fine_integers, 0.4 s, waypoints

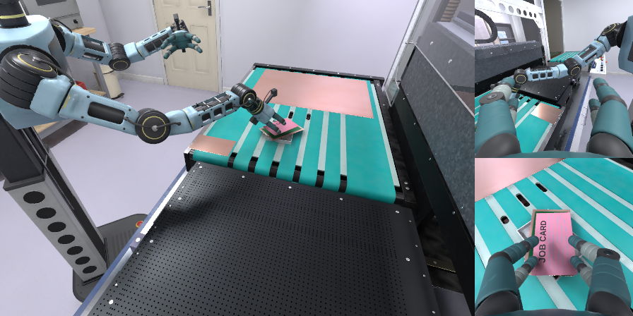R 761 -236 64, 71 7 -70, 10 -99 0, 42, tips 19 -29 131, 19 29 131, -19 35 132, -19 -35 132. L 509 65 298, -27 -96 -7, -95 28 -11, 112, tips 19 66 131, 19 -66 131, -19 -66 131, -19 66 131. Camera 247 -911 574, 35 69 -64, 89 -45 1
76093,-23623,6392,-28573,-1425,-11942,4200,1856,-2919,13076,1857,2901,13126,-1857,3487,13176,-1857,-3454,13175,50884,6453,29770,9741,-14574,10597,11170,1857,6612,13103,1857,-6616,13100,-1857,-6616,13100,-1857,6616,13100

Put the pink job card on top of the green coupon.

77479,-21940,4526,-28629,-1155,-12090,4240,1857,-2928,13079,1857,2970,13062,-1857,-361,11768,-1857,395,11776,50867,6465,29776,9735,-14585,10601,11170,1857,6612,13103,1857,-6616,13100,-1857,-6616,13100,-1857,6616,13100
